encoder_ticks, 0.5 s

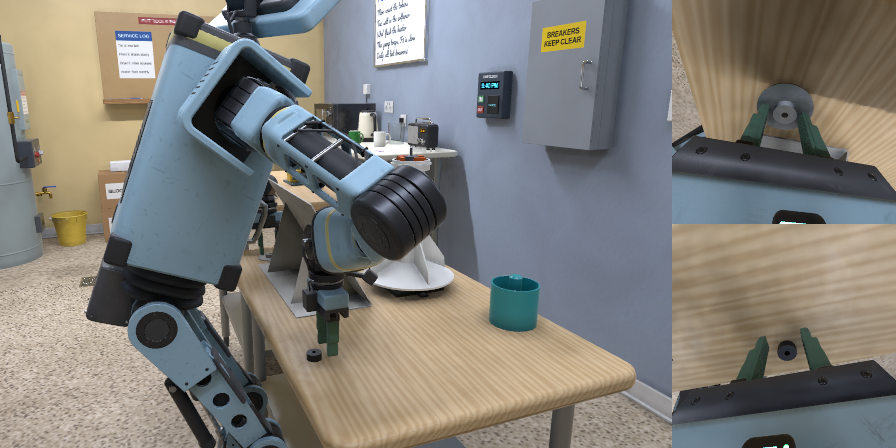R joints 72 63 -114 142 -150 74 -87, 177 -250 28, 0 0 -100, 0 -100 0, 45. L joints 95 94 -126 122 68 -41 -58, 223 430 23, 0 -17 -98, 100 0 0, 42. Torso joints 450. Base. Camera -125 -1123 494, 34 91 -24, 94 -35 -1
2872,2768,748,3669,342,2887,1058,45,3131,3120,612,3434,2827,1582,1390,42,450,0,0,2048

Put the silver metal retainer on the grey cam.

2872,2768,748,3669,342,2887,1058,45,3124,3108,606,3423,2820,1597,1398,42,450,0,0,2048
